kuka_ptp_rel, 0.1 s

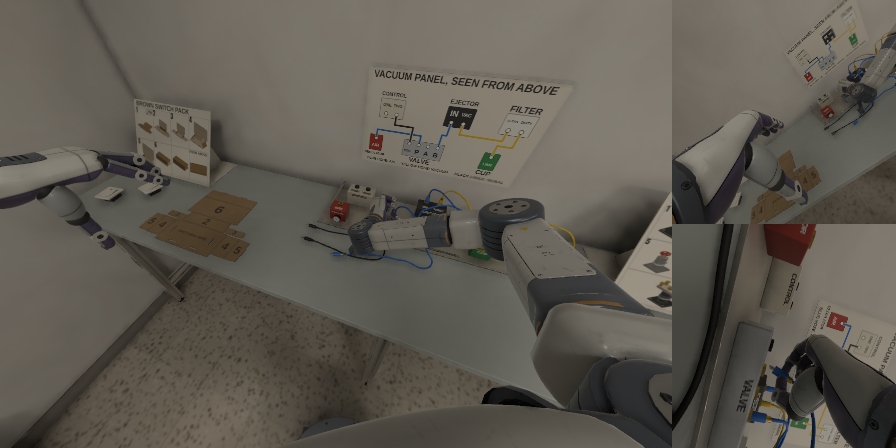R joints 70 35 -107 84 -3 -94 50, 646 -353 81, 15 -94 -32, 98 10 17, 1, tips 21 35 106, 18 56 108, 7 45 62, -10 43 56, -22 42 51. L joints 47 66 -13 130 87 -73 13, 459 220 377, 26 -22 -94, -72 60 -34, 96, tips 15 12 123, 21 -106 124, 4 -106 125, -13 -107 122, -28 -104 102. Torso joints 765. Base. Head -13 46. Camera 128 -19 617, 68 -16 -72, -23 -97 0

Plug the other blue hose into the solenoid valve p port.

R: PTP_REL {A1 -0.11, A2 -0.14, A3 0.04, A4 -0.32, A5 0.46, A6 0.33, A7 -0.49}
R: GRIP(0.0)
